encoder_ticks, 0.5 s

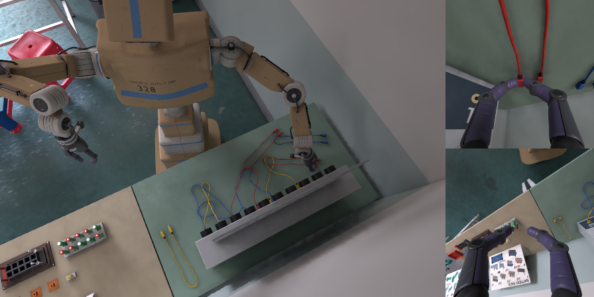R joints 139 41 -111 118 -84 25 88, 370 -297 1176, 20 -5 -98, 26 97 0, 25, tips 0 -21 146, 0 21 146. L joints 74 57 -120 57 -42 -15 81, 389 682 828, 15 48 -87, -96 29 0, 6, tips 0 13 145, 0 -9 146. Torso joints 576. Base. Camera 730 169 2144, -34 4 -94, 11 99 1
3634,2515,781,3396,1095,2335,3045,25,0,-21,146,0,21,146,2892,2697,679,2693,1568,1875,2970,6,0,13,145,0,-9,146,576,0,0,2048

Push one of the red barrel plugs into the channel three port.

3633,2515,781,3395,1096,2334,3045,25,0,-22,146,0,21,146,2976,2757,697,2780,1491,1839,2953,0,0,-2,138,0,13,134,576,0,0,2048
